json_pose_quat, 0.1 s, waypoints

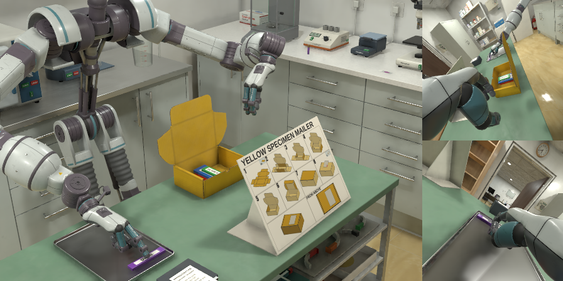R 784 -494 873, 41 0 -91, 91 -1 41, 0, tips 45 96 117, 40 137 149, 8 50 80. L 652 246 1083, 3 -8 -100, -32 94 -9, 44, tips 21 -26 153, 30 -90 155, 6 -90 154. Base. Camera 1962 -1328 1905, -63 65 -42, 72 69 -2
{"right": {"position": [0.784, -0.494, 0.873], "rotation": [0.150, 0.696, 0.686, 0.149], "gripper": 0.000, "thumb": [0.045, 0.096, 0.117], "index": [0.040, 0.137, 0.149], "middle": [0.008, 0.050, 0.080]}, "left": {"position": [0.652, 0.246, 1.083], "rotation": [0.006, -0.165, 0.985, -0.043], "gripper": 0.044, "thumb": [0.021, -0.026, 0.153], "index": [0.030, -0.090, 0.155], "middle": [0.006, -0.090, 0.154]}, "base": [0.000, 0.000, 0.000]}

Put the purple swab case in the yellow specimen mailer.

{"right": {"position": [0.763, -0.497, 0.870], "rotation": [0.147, 0.696, 0.687, 0.145], "thumb": [0.044, 0.097, 0.117], "index": [0.040, 0.134, 0.150]}}
